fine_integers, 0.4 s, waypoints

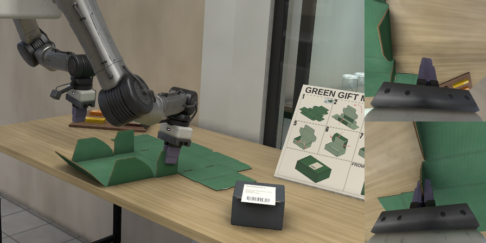R 384 -216 52, -21 -2 -98, -6 100 0, 2. L 234 104 117, -2 14 -99, -13 98 14, 0. Base. Camera -422 -1490 532, 54 81 -24, 84 -54 4
38368,-21611,5181,944,-29316,173,229,23436,10416,11697,2116,-31159,-2160,0,0,0,0

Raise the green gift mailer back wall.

43554,-21928,5206,7168,-28491,809,37,23440,10413,11702,2116,-31156,-2159,120,3,-1,0
